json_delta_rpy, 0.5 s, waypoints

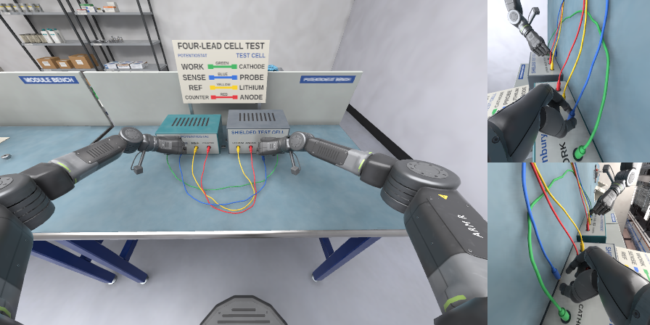R 691 -97 35, 69 2 -72, -3 100 0, 12, tips 15 28 124, 15 66 125, 7 43 74, -10 41 66, -21 39 59. L 685 284 47, 70 -2 -72, 3 100 0, 1, tips 15 -34 124, 16 -56 125, 7 -45 63, -10 -43 56, -22 -41 51. Base. Head 0 40. Camera 105 1 522, 73 0 -68, 0 -100 0

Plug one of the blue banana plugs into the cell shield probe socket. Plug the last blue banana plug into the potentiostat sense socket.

{"right": {"position": {"x": -4.0, "y": 0.0, "z": 12.0}, "rotation": {"roll": 0.1, "pitch": -0.2, "yaw": 0.0}, "thumb": {"thumb_x": -0.2, "thumb_y": 0.6, "thumb_z": 0.1}, "index": {"index_x": -0.1, "index_y": -0.1, "index_z": 0.0}, "middle": {"middle_x": 0.0, "middle_y": -0.1, "middle_z": 0.0}, "ring": {"ring_x": 0.0, "ring_y": 0.0, "ring_z": 0.1}, "little": {"little_x": 0.6, "little_y": -0.4, "little_z": -0.8}}, "left": {"position": {"x": -0.2, "y": 0.1, "z": -0.3}, "rotation": {"roll": 0.0, "pitch": 0.0, "yaw": 0.5}, "grip": 0.00, "thumb": {"thumb_x": 2.7, "thumb_y": -18.8, "thumb_z": -6.9}, "index": {"index_x": 3.0, "index_y": 17.7, "index_z": -7.8}, "middle": {"middle_x": 0.0, "middle_y": 0.0, "middle_z": -0.1}, "ring": {"ring_x": -0.1, "ring_y": -0.2, "ring_z": -0.2}, "little": {"little_x": 0.4, "little_y": 0.0, "little_z": -0.1}}, "base": {"forward": -0.1, "left": -0.2, "turn_left": 0.0}}
